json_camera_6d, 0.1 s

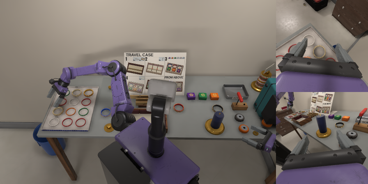R 598 223 1139, -69 -34 64, 71 -51 49, 94. L -538 55 1338, -56 81 18, -62 -55 56, 94. Base. Camera 1858, -2 -70 -71
{"right": {"position": [0.598, 0.223, 1.139], "rotation": [-0.168, -0.789, -0.591, 0.707, -0.514, 0.486], "gripper": 0.094}, "left": {"position": [-0.538, 0.055, 1.338], "rotation": [-0.554, -0.206, -0.806, -0.618, -0.548, 0.565], "gripper": 0.094}, "base": [0.000, 0.000, 0.000]}

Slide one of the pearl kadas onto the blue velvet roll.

{"right": {"position": [0.598, 0.223, 1.139], "rotation": [-0.168, -0.789, -0.591, 0.707, -0.515, 0.486], "gripper": 0.094}, "left": {"position": [-0.538, 0.055, 1.339], "rotation": [-0.554, -0.206, -0.806, -0.617, -0.548, 0.564], "gripper": 0.082}, "base": [0.000, 0.000, 0.000]}
